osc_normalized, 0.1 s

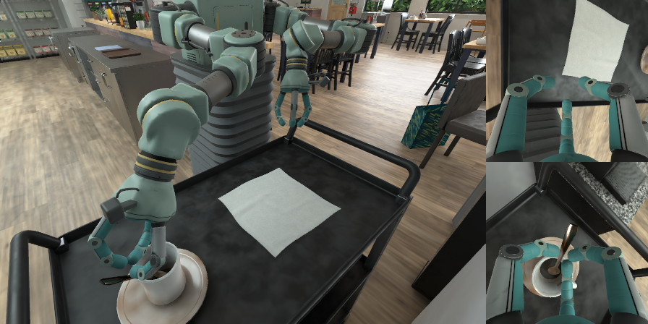R 589 -578 942, 23 -57 -79, -96 -28 -7, 13, tips 0 -21 133, 8 5 131, -12 7 131. L 432 -35 964, 27 -30 -91, 62 -67 40, 43, tips 0 30 147, 26 -15 147, -25 -15 147. Camera 862 -554 1279, -65 49 -57, 62 79 -2

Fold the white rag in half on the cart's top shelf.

[0.000, 0.000, 0.000, 0.000, 0.000, 0.000, 0.70, 0.000, 0.008, -0.008, 0.000, 0.000, 0.000, -0.007, 0.008, 0.003, 0.000, 0.000, 0.000, 0.000, 0.000, 0.000, 0.39, 0.000, 0.000, 0.000, 0.000, 0.000, 0.000, 0.000, 0.000, 0.000]
